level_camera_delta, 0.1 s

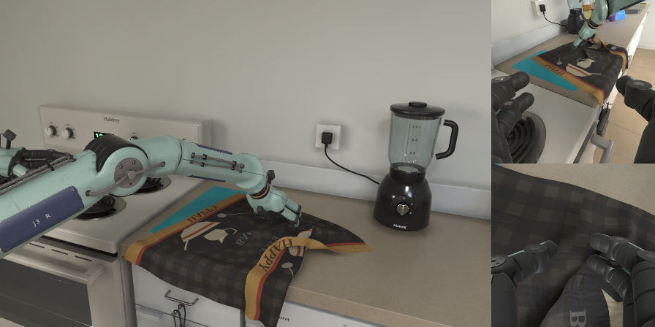R 119 542 1071, 43 75 50, 85 -15 -50, 39, tips 0 -31 176, 15 30 178, -15 31 178. L -490 367 997, 95 27 16, 16 0 -99, 110, tips 0 67 177, 15 -65 178, -15 -65 178. Camera 569, 0 32 95, 100 -1 0

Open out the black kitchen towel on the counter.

R491504523505494496503t500497501i500500500m500500500 L500500500500500500501t500500500i500500500m500500500
